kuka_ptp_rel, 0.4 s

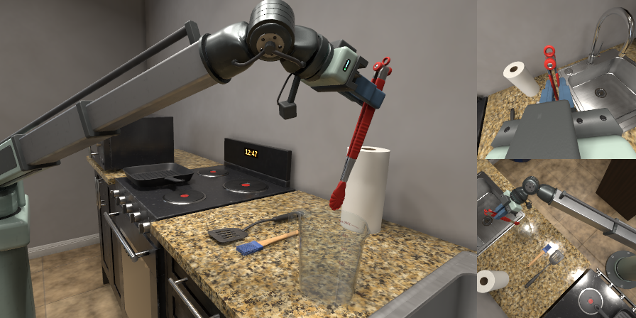R joints 64 110 266 299 48 -65 -51, 685 -947 361, 88 -23 -42, -26 -97 0, 13. Camera 197 -1242 350, 56 80 -19, 82 -57 2

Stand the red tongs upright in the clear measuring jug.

PTP_REL {A1 0.06, A2 -2.33, A3 -7.2, A4 -7.7, A5 0.88, A6 1.49, A7 -1.99}
GRIP(0.4)
